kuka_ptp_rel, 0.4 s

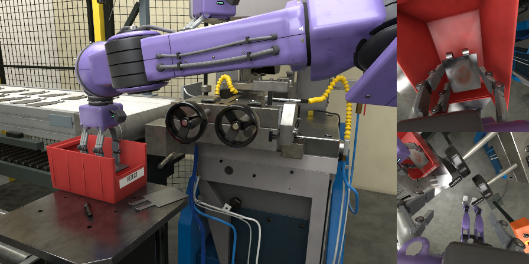R joints 138 12 -95 51 -53 89 -116, 533 245 1242, 0 0 -100, 0 -100 0, 128. L joints 69 68 -50 50 83 -85 41, 624 529 963, -1 0 -100, 71 -70 -1, 80. Torso joints 507. Camera -241 549 1263, 92 -31 -25, -32 -95 1

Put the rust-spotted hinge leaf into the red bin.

L: PTP_REL {A1 -2.52, A2 -3.10, A3 0.20, A4 -3.55, A5 -0.83, A6 3.97, A7 -1.88}
L: GRIP(69.0)
